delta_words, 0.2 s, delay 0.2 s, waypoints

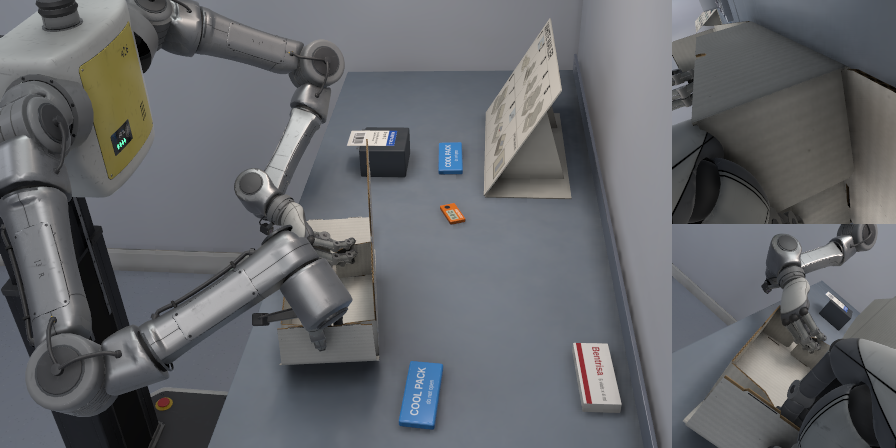R -94 870 966, 1 99 11, 0 -11 99, 0, tips 16 37 132, 24 51 134, 7 54 132, -11 53 132. L -50 929 1268, 93 36 -2, 3 -4 100, 0, tips 17 -43 134, 24 -58 135, 7 -56 135, -11 -43 126. Base. Camera 988, -5 56 83, 100 8 0

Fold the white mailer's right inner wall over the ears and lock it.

R right 1 up 20 away 49 tipnear 11t501517496i498489497m499494500r500498500 L right 1 down 8 away 2 tipright 2t502479491i499514494m499508496r500494503 B500499500
